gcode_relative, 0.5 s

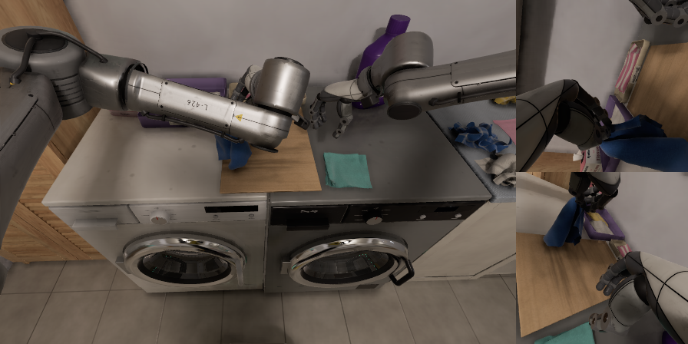R 640 -178 137, 0 0 -100, 73 68 0, 40, tips 14 23 134, 25 79 135, 7 79 135, -11 79 132. L 663 37 188, 29 55 -78, -96 21 -21, 0, tips 18 -47 132, 25 -61 135, 6 -58 134, -11 -54 131. Base. Head 0 49. Camera 135 -1 547, 66 0 -76, 0 -100 0

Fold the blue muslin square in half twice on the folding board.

T1 G91 G1 X0.0 Y0.0 Z0.0 A0.0 B0.0 C0.0 S40.2
T2 G91 G1 X-1.4 Y-9.5 Z1.0 A-11.7 B0.8 C2.6 S0.0
